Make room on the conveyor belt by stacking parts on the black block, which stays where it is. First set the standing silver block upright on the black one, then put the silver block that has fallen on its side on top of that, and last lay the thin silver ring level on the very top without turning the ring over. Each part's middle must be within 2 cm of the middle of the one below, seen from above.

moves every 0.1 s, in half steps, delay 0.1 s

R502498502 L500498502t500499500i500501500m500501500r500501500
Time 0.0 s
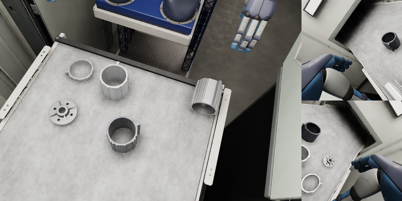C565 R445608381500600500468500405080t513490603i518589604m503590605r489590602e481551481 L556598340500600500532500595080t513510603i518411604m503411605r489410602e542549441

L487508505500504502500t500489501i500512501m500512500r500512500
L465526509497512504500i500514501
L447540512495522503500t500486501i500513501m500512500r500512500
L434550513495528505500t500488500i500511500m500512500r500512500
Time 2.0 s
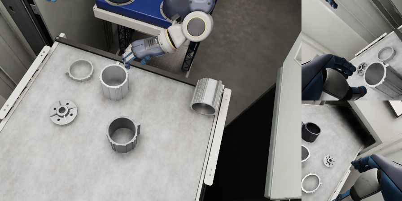C565 R446608381500600500468500405080t513490603i518589604m503590605r489590602e481551481 L494647350471596498595529512037t513485604i518436605m503435605r490435602e536553411

L472558507497516504500
L485552505500508502500
L493536503
hold
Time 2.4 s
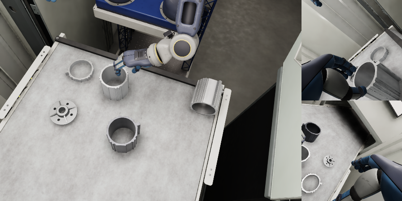C565 R446608381500600500468500405080t513490603i518589604m503590605r489590602e481551481 L489660351469595500595531502037t513485604i518436605m503435605r490435602e533559398

L502500502
hold
hold
R500498502
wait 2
L501496504
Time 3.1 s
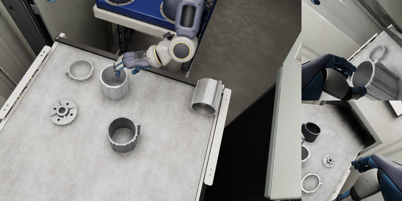C565 R445608381500600500468500405080t513490603i518589604m503590605r489590602e481551481 L489661350469595500595531502037t513485604i518436605m503435605r490435602e533559396

hold
hold
hold
L502518502
L504538503498500500500
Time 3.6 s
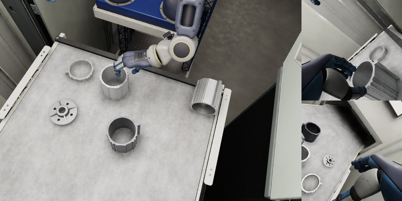C565 R445608381500600500468500405080t513490603i518589604m503590605r489590602e481551481 L489660351469595500595531502037t513485604i518436605m503435605r490435602e533559397

L504550503
L504552503
L502548502
L500540502
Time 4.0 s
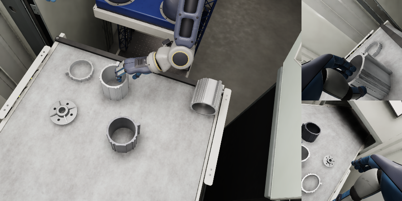C565 R445608381500600500468500405080t513490603i518589604m503590605r489590602e481551481 L489671351469595499595531502037t513485604i518436605m503435605r490435602e532564389

L500530502
L502524502
L502512502
hold
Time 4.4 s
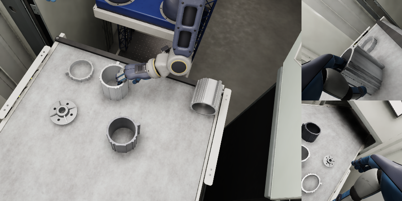C565 R445608381500600500468500405080t513490603i518589604m503590605r489590602e481551481 L489678351469595499595531502037t513485604i518436605m503435605r490435602e531568383

hold
Lt500495500i500505500m500505500r500505500
hold
Lm500505500r500505500
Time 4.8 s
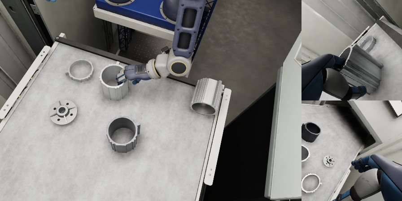C565 R445608381500600500468500405080t513490603i518589604m503590605r489590602e481551481 L489679351469595499595531502032t513483604i518438605m503438605r490438602e531569382

Lt500497500i500505500m500505500r500505500
Lt500497500m500505500r500505500
Lt500497500i500504500m500505500r500505500
Lt500497500i500505500m500505500r500501500
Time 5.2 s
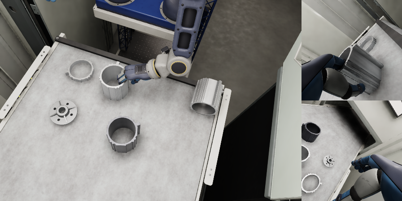C565 R445608381500600500468500405080t513490603i518589604m503590605r489590602e481551481 L489679351469595499595531502023t513479604i518444605m504444605r490443603e531569382

Lt500497500m500505500
Lt500496500i500505500m500505500
Li500505500m500505500r500500499
Lt500496500i500505500m500505500
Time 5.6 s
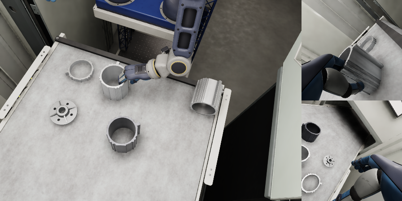C565 R445608381500600500468500405080t513490603i518589604m503590605r489590602e481551481 L489679351469595499595531502014t513475604i518449605m504449605r489443603e531569382

Lt500496500i500502500m500500499
Li500499499m500499499
L502500500t499496500
Lt499496500i500499500
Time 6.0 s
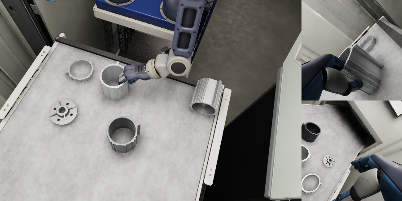C565 R445608381500600500468500405080t513490603i518589604m503590605r489590602e481551481 L489679351469595499595531502009t513471604i518450605m503449605r489442602e531569382

Lt500496500i500499500
Lt500496500i500499500
Lt500496500i500499500
Lt501491497i500505499m500503499
Lt503480490i499512496m500506497r500503499
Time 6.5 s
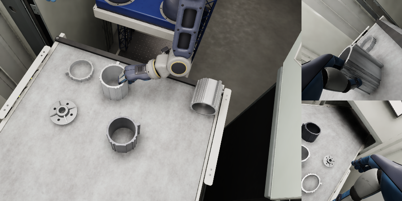C565 R445608381500600500468500405080t513490603i518589604m503590605r489590602e481551481 L489679351469595499595531502006t512467605i518449605m503449605r489442602e531569382

Lt504472484i499517493m500510496r500505499
Lt503479489i499512495m500507497r500504499
Lt503477487i500513494m501508496r500504499
L500486502t504472484i500516493m501509496r500505499
L500468502t504471482i499516492m501510495
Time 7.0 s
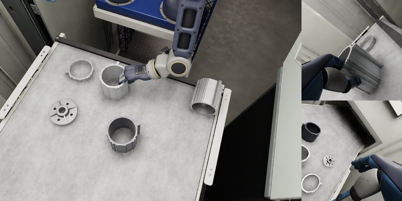C565 R445608381500600500468500405080t513490603i518589604m503590605r489590602e481551481 L489679351469595499595531502001t513465603i517452604m503450605r489443602e531569382

L502446498m500509496
L504424493500496502500r500505499
L504412480500490502500i502516493r501504499
L507406467500484502500
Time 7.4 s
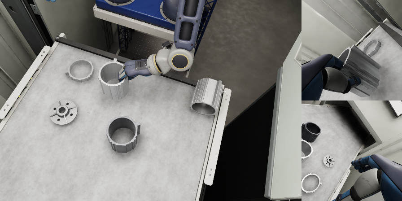C565 R445608381500600500468500405080t513490603i518589604m503590605r489590602e481551481 L490669350470595498595530503000t512465603i513451604m503451604r489446601e532563390

L510410451500480502500t504472483i503517492
L513418437502476502500
L513436425500476502500
L516456413500476502500
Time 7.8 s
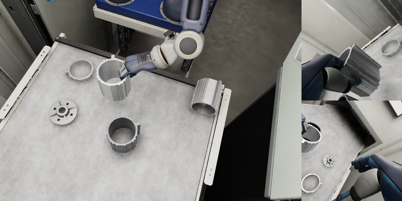C565 R445608381500600500468500405080t513490603i518589604m503590605r489590602e481551481 L492651339470595495594530517001t514465603i518451604m503451605r490446602e534557400

L516476411500480502500i497516493r499504499
L515490417500482502500
L512498429498488502500
L513502437498492502500
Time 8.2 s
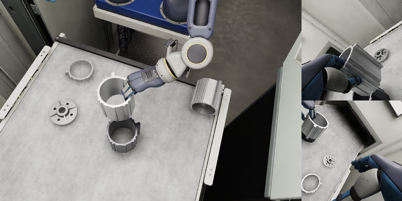C565 R445608381500600500468500405080t513490603i518589604m503590605r489590602e481551481 L495645320471595491590530531001t515465603i520452604m503451605r490445602e534560395

L510504449
L508506461
L505504475
hold
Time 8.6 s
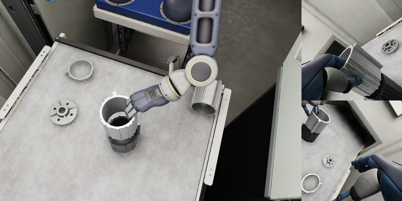C565 R445608381500600500468500405080t513490603i518589604m503590605r489590602e481551481 L497647308472595489589530534001t515465603i521452605m503451604r490445602e534565386

Lt500471483r500505498
hold
hold
hold
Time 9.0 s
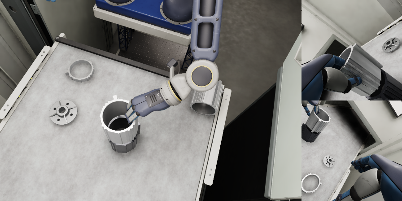C565 R445608381500600500468500405080t513490603i518589604m503590605r489590602e481551481 L497648307472595489589530534001t515465603i521452605m503452604r490445602e534566385

L504508501501500506500
L506522499502500509500i496517492
L506526501
L502518502499500504500
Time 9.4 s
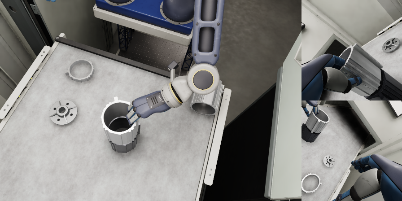C565 R445608381500600500468500405080t513490603i518589604m503590605r489590602e481551481 L498651306469595490588532535001t515465603i520452605m503452604r490445602e535568383

L500506502
hold
L502496502t499472484r501504499
hold
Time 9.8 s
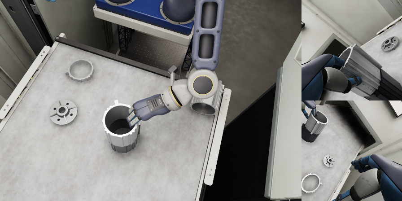C565 R445608381500600500468500405080t513490603i518589604m503590605r489590602e481551481 L498654306468594490588533535001t514465603i519452605m503452604r489446601e535569381

L502498502500500500500t499478489i498513494m501506497r501503499
Lt499492497i499505498m500502499r500501500
Lt500501500i500499500m500499500r499499500
Lt500503500i501497500m500497500r499496500
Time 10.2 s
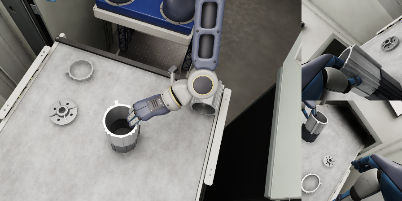C565 R445608381500600500468500405080t513490603i518589604m503590605r489590602e481551481 L498654306469594490588533535002t514466604i518451605m503451605r490445602e535569381

Lt500505500i501495500m500495500r499495500
Lt499519500i501484500m500485500r500488500
Lt499519500i500483500m500487500r500489500
Lt499513500i499491500m500491500r500495500
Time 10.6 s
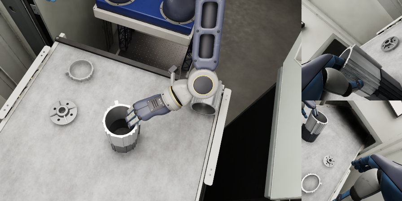C565 R445608381500600500468500405080t513490603i518589604m503590605r489590602e481551481 L498654306468594490588533535023t514477604i519440605m503441605r489437602e535569381

Lt499505500i499499500r500501500
hold
hold
hold
L500478502
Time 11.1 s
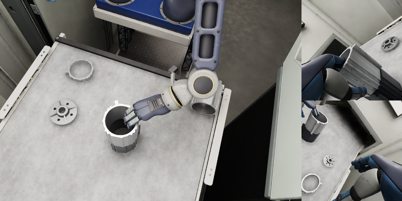C565 R445608381500600500468500405080t513490603i518589604m503590605r489590602e481551481 L498654306468594490588533535037t513486604i518436605m503436605r489435602e535569381

L500456502
L502434502
L505422505502498498500
L524426513508492491500
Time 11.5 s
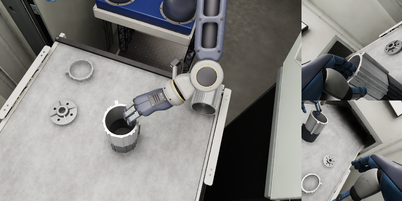C565 R445608381500600500468500405080t513490603i518589604m503590605r489590602e481551481 L498644306468594490588533535037t513486604i518436605m503436605r489436602e535566385

L544442523515488485500
L556466528520484480500
L558488528523482476500
L556498528523482476500
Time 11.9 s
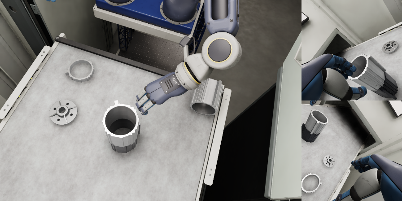C565 R445608381500600500468500405080t513490603i518589604m503590605r489590602e481551481 L508634311481598500587517547037t513486604i518436605m503436605r489436602e535560394

L554498525523482478500
L550498524523482476500
L548498524523482476500
L545498521523482476500
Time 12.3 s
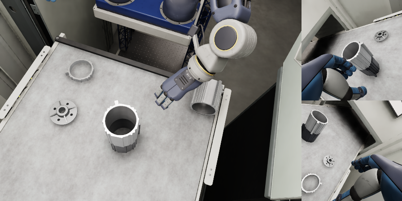C565 R445608381500600500468500405080t513490603i518589604m503590605r489590602e481551481 L520634317497599516580493559037t513486604i518436605m503436605r489436602e534558398

L547500522523482476500e482504496
L547504522523482476500
L545506519523482478500
L547508518523482478500
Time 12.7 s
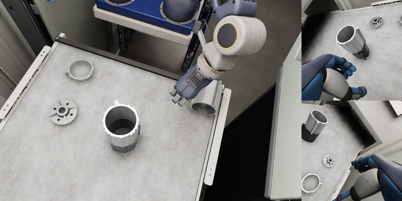C565 R445608381500600500468500405080t513490603i518589604m503590605r489590602e481551481 L530634322511594533568469566037t513486604i518436605m503436605r489436602e531559398

L548512516523482476500
L546518515523482476500
L546522513523482476500
L547528510523482476500
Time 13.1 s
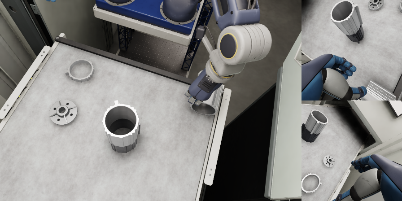C565 R445608381500600500468500405080t513490603i518589604m503590605r489590602e481551481 L540638325520584551552447567037t513486604i518436605m503436605r489436602e529561394

L545536507523482478500
L542544504523484478500
L539548500521484478500
L534550495518486481500
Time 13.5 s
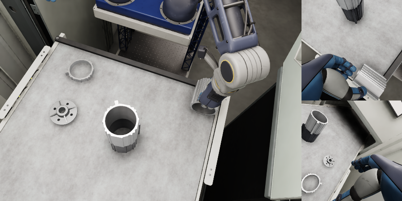C565 R445608381500600500468500405080t513490603i518589604m503590605r489590602e481551481 L549644327525571566535430563037t513486604i518436605m503436605r489436602e527568385

L526550491515488485500
L515546487511492488500
L506540483506496493500
L502524488
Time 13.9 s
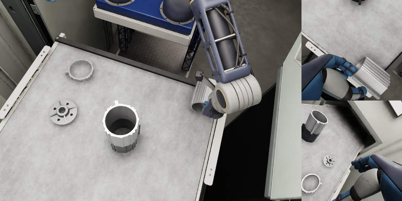C565 R445608381500600500468500405080t513490603i518589604m503590605r489590602e481551481 L555656324526559576520419556037t513486604i518436605m503436605r489436602e525577374

hold
L500498502500500500500
hold
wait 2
L500522500
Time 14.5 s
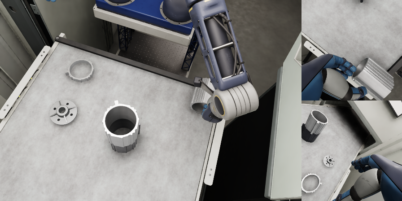C565 R445608381500600500468500405080t513490603i518589604m503590605r489590602e481551481 L555658323526558577519419555037t513486604i518436605m503436605r489436602e525580372

L498548500
L500558502
L500552508502498498500e489524483
L507534524513498495500e487524485
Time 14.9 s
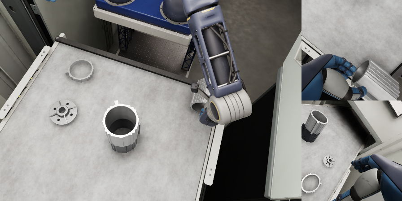C565 R445608381500600500468500405080t513490603i518589604m503590605r489590602e481551481 L555667323526558577519419555037t513486604i518436605m503436605r489436602e525583369

L512516539524500491500e489522485
L516504544528500491500e490520488
L514502542526500491500
L511500535524500493500
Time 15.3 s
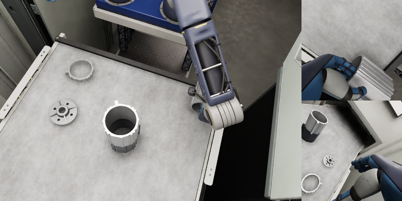C565 R445608381500600500468500405080t513490603i518589604m503590605r489590602e481551481 L557671330528545585514411542037t513486604i518436605m503436605r489436602e522588366

L509500528520500494500
L505500517511500496500
hold
L502498502
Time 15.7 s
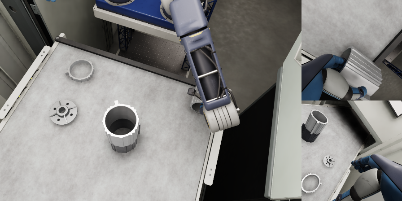C565 R445608381500600500468500405080t513490603i518589604m503590605r489590602e481551481 L559671336530531590510405530037t513486604i518436605m503436605r489436602e521591364

hold
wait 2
Lt500495500i500504500m500504500r500505500
hold
Lt500495500i500504500m500504500
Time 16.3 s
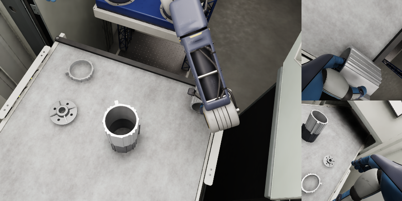C565 R445608381500600500468500405080t513490603i518589604m503590605r489590602e481551481 L559671336530531590510405529036t513485604i518437605m503437605r489436602e521591364

L500498502t500496500i500504500m500504500r500504500
Lt500497500i500504500m500504500r500504500
Lt500497500i500504500m500504500r500504500
Lt500497500i500504500m500504500r500504500
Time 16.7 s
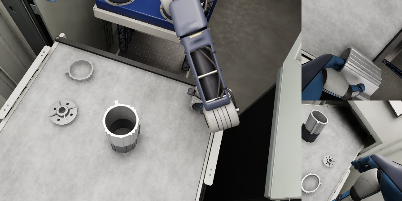C565 R445608381500600500468500405080t513490603i518589604m503590605r489590602e481551481 L559671336530531590510405529024t513479604i518443605m503443605r489443602e521591364

Lt500497500i500504500m500504500r500504500
Lt500497500i500504500m500504500r500499500
Lt500497500i500504500m500504500r500499500
Lt500497500i500504500m500504500
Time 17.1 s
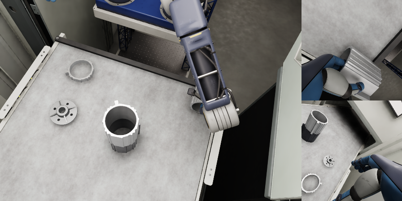C565 R445608381500600500468500405080t513490603i518589604m503590605r489590602e481551481 L559671336530531590510405529016t513476604i518447605m503447605r489444602e521591364

Lt500497500i500504500m500504500
Lt500502500i500504500m500504500
Li500504500m500504500
Lt500501500i499500500m500501500
Lt500490498i499504498m500501499r500501500
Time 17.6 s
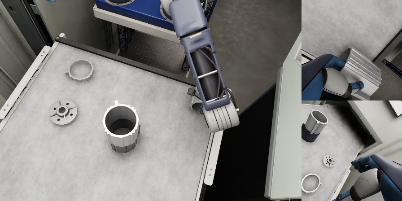C565 R445608381500600500468500405080t513490603i518589604m503590605r489590602e481551481 L559671336530531590510405529011t513475604i518451606m503452605r489444602e521591364

Lt502478493i499511495m500505497r501503499
Lt504469485i499517491m501508495r501505499
Lt504472485i499518491m501509495
Li498519491m501510495r500504499
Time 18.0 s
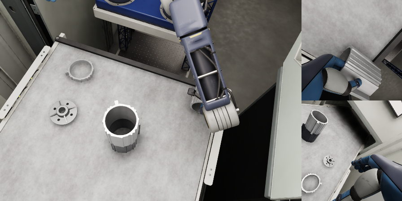C565 R445608381500600500468500405080t513490603i518589604m503590605r489590602e481551481 L559671336530531590510405529002t513468603i517453605m503452605r490445602e521591364

Lr500504499
hold
Lr500505499
hold
hold
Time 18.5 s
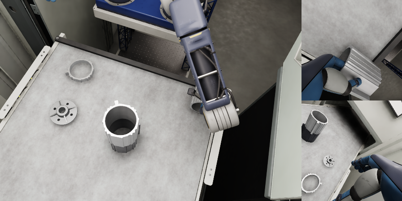C565 R445608381500600500468500405080t513490603i518589604m503590605r489590602e481551481 L559671336530531590510405529001t514467603i517454605m504453604r490446602e521591364

L500478500
L498454502498500500500
L492430500489502502500
L482416500482504507500t502475486i500520490r500503499
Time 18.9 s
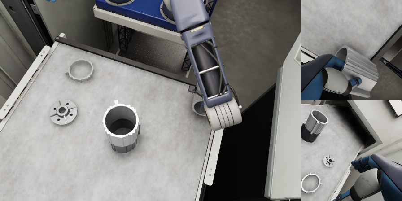C565 R445608381500600500468500405080t513490603i518589604m503590605r489590602e481551481 L558665336530532590510405530000t515466602i517453605m504453604r490448602e521589366

L468414496474506509500
L458422494469508512500
L456432493467510514500
L458440496465508513500
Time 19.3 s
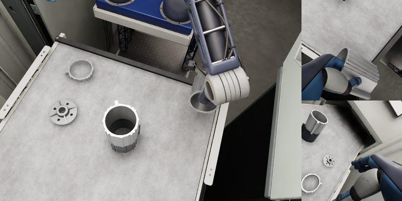C565 R445608381500600500468500405080t513490603i518589604m503590605r489590602e481551481 L551649334531552579519415548000t515466602i516453605m504453604r490448602e521574378

L462444496465508513500
L464448497466508516500
L464450495466508516500
L466452495466508518500
